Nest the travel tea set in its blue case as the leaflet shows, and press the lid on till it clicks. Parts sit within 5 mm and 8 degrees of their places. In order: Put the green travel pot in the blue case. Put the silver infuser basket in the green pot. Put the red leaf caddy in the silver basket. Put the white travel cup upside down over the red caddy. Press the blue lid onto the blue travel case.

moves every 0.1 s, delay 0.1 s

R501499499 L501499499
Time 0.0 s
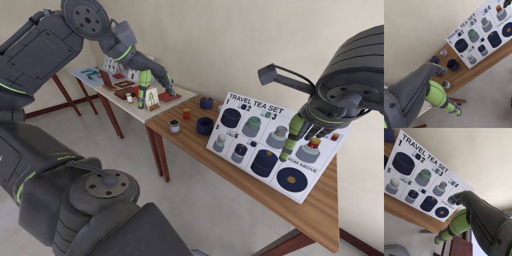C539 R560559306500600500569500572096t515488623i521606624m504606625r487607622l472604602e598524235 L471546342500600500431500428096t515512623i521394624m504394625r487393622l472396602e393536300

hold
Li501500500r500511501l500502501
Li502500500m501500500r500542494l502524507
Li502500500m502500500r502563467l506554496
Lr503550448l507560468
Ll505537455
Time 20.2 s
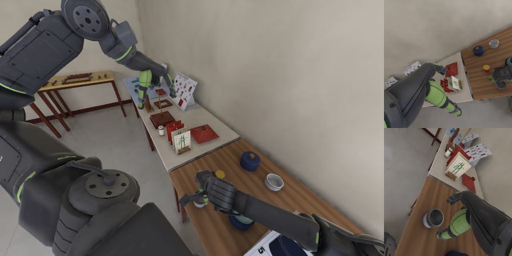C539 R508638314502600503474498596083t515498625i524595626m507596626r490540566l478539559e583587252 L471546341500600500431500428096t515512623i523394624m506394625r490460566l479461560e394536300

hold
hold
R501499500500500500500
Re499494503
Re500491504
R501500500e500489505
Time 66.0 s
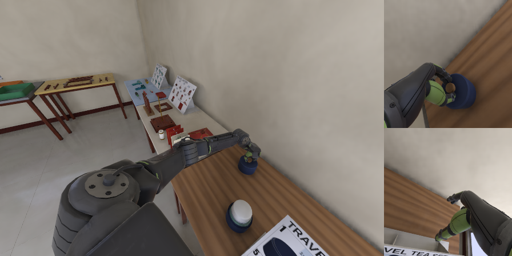C539 R606592258503600499594498535094t515492624i524601626m507601625r490540566l479539560e617541181 L583654369502600502404502473027t515475624i523433625m506433625r490460566l478461560e490596330

Lt500496500i500503500m500504500
Lt500501500i500504500m500499500
Lt500499500i500499500m501500500
L499498499t500491498i500502499m500504499r500500499l501500499
L499497499t501485496i499505499m500507498r500500497l501500497
L499493499t501488497i499505499m500506498
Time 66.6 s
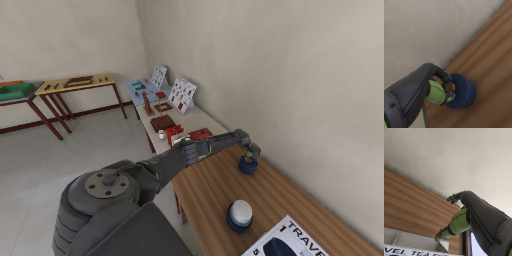C539 R606592258503600499594498535094t515492624i524601626m507601625r490540566l479539560e617541181 L583654369502600502404502473021t515472624i524435625m506435625r490460566l479461559e490596330

L499482499t501487496i499506498m500507497r500500497l501500497
L498471496500501500500r500500497l501500497
L493464486500504500500r500500497
L486463475500506500500t501486496i499507498m499508497r500500497l500500498
L482465467500508500500t501484495i499508498r500499497l500500498e473494512
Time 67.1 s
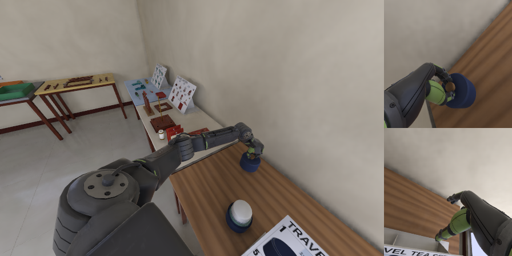C539 R606592258502600499594498535094t515492624i524601626m507601625r490540566l479539560e617540181 L581641364502600503403502476020t516471624i523435625m506436625r490460561l479461555e486594333

L480468463499509500500t501482495i499509498m500509497l500499498e475493511
L479470461499509500500r500499498l500499498
L478472461499510501500m500509496
L479473460499511501500r499499498l500499499
L481473459499511500500
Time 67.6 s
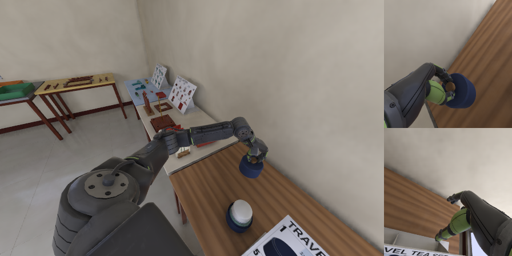C539 R606592258503600499594498535094t515492624i524601626m507601625r490540566l479539560e617540181 L570625344502600503400502493019t515471624i524436625m506436625r490459557l479460552e472591338

L480476457499511500500
L479480457499510501500r500498499l500499499
L479483456499510501500
L479486456500510500500
L477491455499509500500
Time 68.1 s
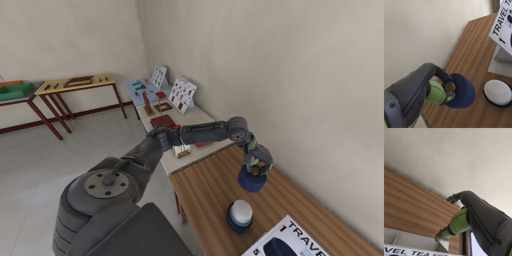C539 R606592258503600499594498535094t515492624i524601626m507601625r490540566l479539560e617540181 L560614321503600502401502513019t515471624i524436625m506436625r490457556l478458551e465589340

L477497456499508501500
L480504460499506501500
L484511467499504500500
L490517480
L496518491
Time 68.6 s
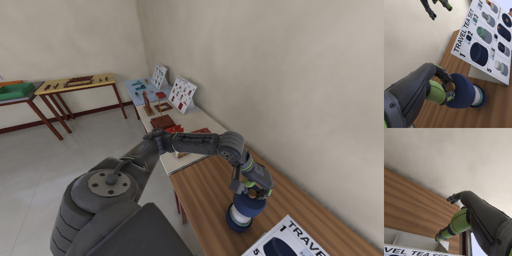C539 R606592258503600499594498535094t515492624i524601626m507601625r490540566l479539560e617540181 L550616300503600501403502524019t515471624i524436625m506436625r490457556l478458551e461592339

L499511497
L499503499500501500500
hold
hold
L498503500499500500500
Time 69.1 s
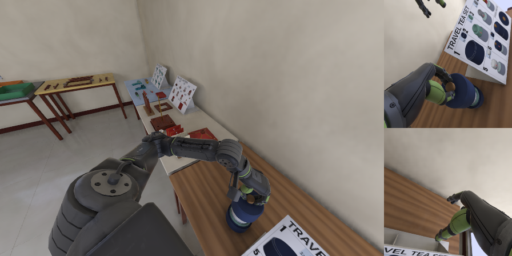C539 R606592258503600499594498535094t515492624i524601626m507601625r490540566l479539560e617540181 L549620299502600501403502525019t515471624i524436625m506436625r490457556l478458551e460594337

L498508500
L498510500499500500500
L498509501
L499512500e496501499
L499516499
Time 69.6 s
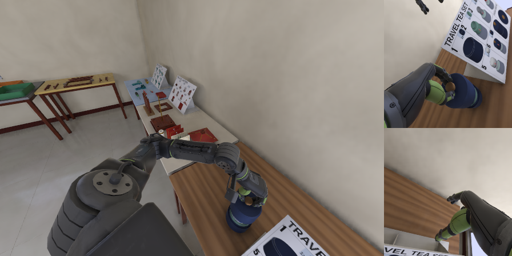C539 R606592258503600499594498535094t515492624i524601626m507601625r490540566l479539560e617540181 L549624299502600500403502525019t515471624i524436625m506436625r490457556l478458551e458596337

L499517499
L499518499
L499519499
L499518499
L499513499
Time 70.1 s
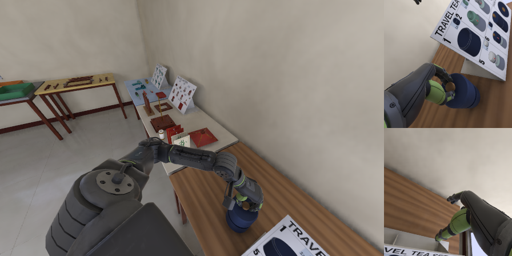C539 R606592258503600499594498535094t515492624i524601626m507601625r490540566l479539560e617541181 L549636299502600499403502525019t515471624i524436625m506436625r490457556l478458551e455599335

L499508499
L499506499
L499508499
L499510499
L498512499
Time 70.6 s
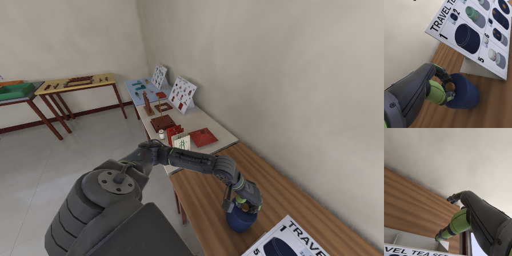C539 R606592258503600499594498535094t515492624i524601626m507601625r490540566l479539560e618541182 L550639300503600500403503525019t515471624i524437625m506437624r490457556l478458551e455601334

L498512499
L498510499
L498505499
L498500499
L498497499
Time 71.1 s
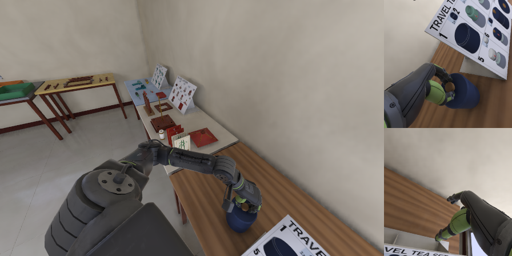C539 R606592258503600499594498535094t515492624i524601626m507601625r490540566l479539560e618541182 L550639300503600500403503525019t515471624i524437625m506437624r490457556l478458551e455601334

L498494498
hold
L499495499
hold
hold
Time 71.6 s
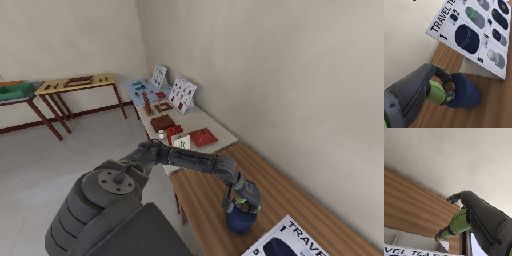C539 R606592258503600499594498535094t515492624i524601626m507601625r490540566l479539560e617540181 L549638299502600500403502525019t515471624i524436625m506436625r490457556l478458551e454600334

hold
hold
hold
L499498499
L499500499
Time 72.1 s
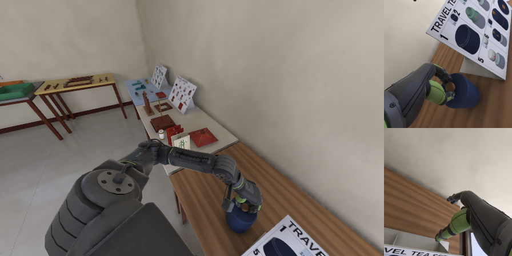C539 R606592258503600499594498535094t515492624i524601626m507601625r490540566l479539560e617540181 L549638299502600500403502525019t515471624i524436625m506436625r490457556l478458551e454600334

hold
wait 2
L499497500t501491498i499504499m500505499
Lt500499500i500501500m500501500
L500496500t500502500i500498500m500498500
L500494500t500504500i500496500m500496500
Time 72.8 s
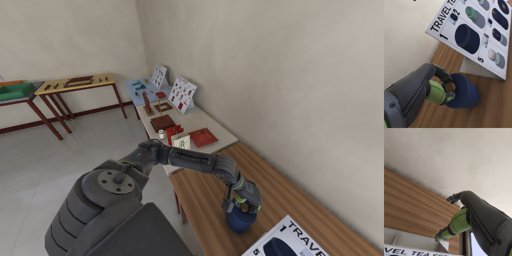C539 R606592258503600499594498535094t515492624i524601626m507601625r490540566l479539560e617540181 L549638299502600500403502525022t515472625i524435626m506436625r490457556l478458551e454601333

L499486500t500510500i500489500m500489500r500501502l500501501
L498477500t500512499i500488500m500488500r500503503l501503503
L494469504t500508500i500492500r500502506l500501504
L490466508501500500500t500503500r500501504l500501503
L484473514l501500506
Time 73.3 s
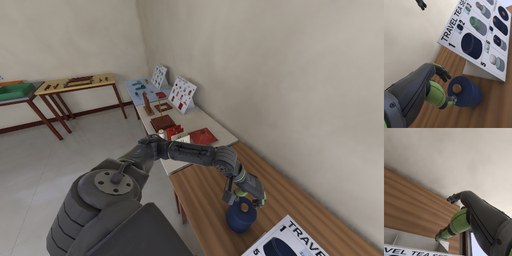C539 R606592258503600499594498535094t515492624i524601626m507601625r490540566l479539560e617541181 L548627301503600500403503525046t515485624i524423625m506423625r490460560l478460554e455597336

L479484518r500500502
L480493517r500500502
L484498513r500500502l500500501
L492499507r500500502
L498499502501500500500r500500502
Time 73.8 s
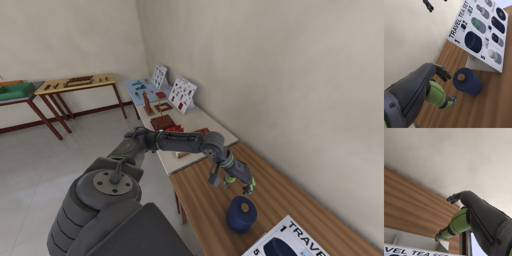C539 R606592258503600499594498535094t515492624i524601626m507601625r490540566l479539560e618541181 L539621308503600501403503525047t515484625i524423625m506422625r490459563l479461559e445589338

Lr500500502
hold
L499499499
hold
hold
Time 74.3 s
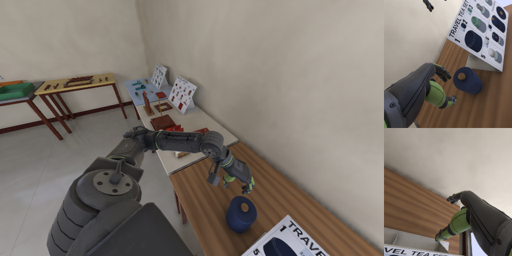C539 R606592258503600499594498535094t515492624i524601626m507601625r490540566l479539560e617541181 L539621309503600501403502525047t515484625i524423625m506422625r490460566l479461559e444588338

hold
hold
hold
hold
hold
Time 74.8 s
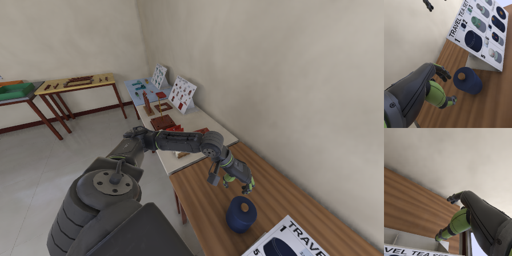C539 R606592258503600499594498535094t515492624i524601626m507601625r490540566l479539560e617541181 L539621309503600501403502525047t515484625i524423625m506422625r490460566l479461559e444588338

done
